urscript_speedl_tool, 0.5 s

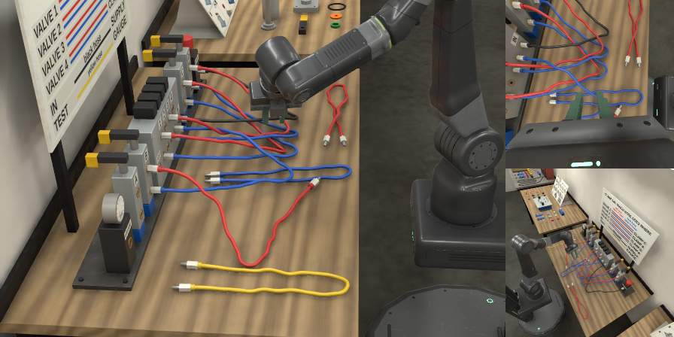R 5 863 1537, -6 87 50, 100 2 9, 26. Base. Camera 1025, -3 54 84, 100 5 0

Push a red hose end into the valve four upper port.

speedl(in_tool([-0.139, 0.127, 0.056, -0.43, 0.01, 0.74]), a=5)
rq_move(196)
set_base([0.000, 0.000, 0.000])
